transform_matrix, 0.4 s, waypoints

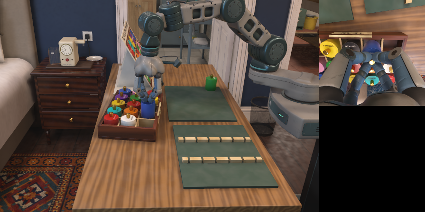R 666 71 126, 2 -1 -100, 79 61 1, 8, tips 0 -14 156, 13 0 156, 0 14 156, -14 0 156. Base. Camera 684 1111 585, -5 -90 -43, -100 4 2
matrix: -0.612 0.791 0.020 0.666 0.791 0.612 -0.008 0.071 -0.018 0.011 -1.000 0.126; gripper: 0.008; thumb: 0.000 -0.014 0.156; index: 0.013 0.000 0.156; middle: 0.000 0.014 0.156; ring: -0.014 0.000 0.156
base: 0.000 0.000 0.000

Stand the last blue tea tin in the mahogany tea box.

matrix: -0.613 0.790 0.018 0.665 0.790 0.613 -0.007 0.072 -0.016 0.010 -1.000 0.116; gripper: 0.000; thumb: 0.000 -0.005 0.151; index: 0.000 0.000 0.148; middle: 0.000 -0.001 0.148; ring: 0.000 0.001 0.149
base: 0.000 0.000 0.001
